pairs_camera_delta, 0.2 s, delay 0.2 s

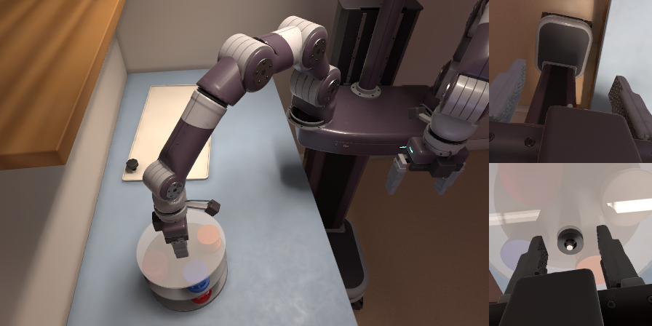R -154 189 783, 0 70 71, -21 -70 69, 56. L 366 51 691, 0 70 72, -100 0 0, 94. Base. Camera 853, 0 -70 -72

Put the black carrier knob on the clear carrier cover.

R: position x=-5 y=-17 z=-11 rotation rx=+0.0 ry=-0.1 rz=+0.1 | L: position x=+0 y=+0 z=+0 rotation rx=+0.1 ry=+0.0 rz=+0.0 | base forward=+0 left=+0 turn_left=+0.0
